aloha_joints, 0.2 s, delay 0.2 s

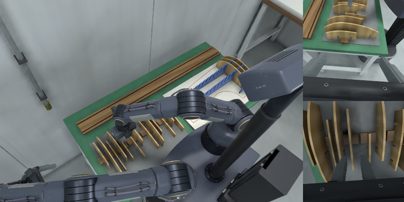R joints -70 71 -36 80 26 54 39, 387 176 128, 0 0 -100, -11 -99 0, 26. L joints 54 49 8 48 10 109 -142, 395 511 211, -9 -76 -64, -99 11 0, 110. Torso joints 505. Base. Camera -22 465 1191, 37 -42 -83, -69 -72 5
[0.950, 0.847, 0.138, 0.842, 0.176, 1.902, -2.478, 1.00, -1.217, 1.234, -0.620, 1.402, 0.452, 0.934, 0.672, 0.24, 0.505, 0.000, 0.000, 0.000]

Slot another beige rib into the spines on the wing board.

[0.950, 0.847, 0.138, 0.842, 0.176, 1.902, -2.478, 1.00, -1.192, 1.425, -0.596, 1.009, 0.447, 1.107, 0.834, 0.20, 0.505, 0.000, 0.000, 0.000]
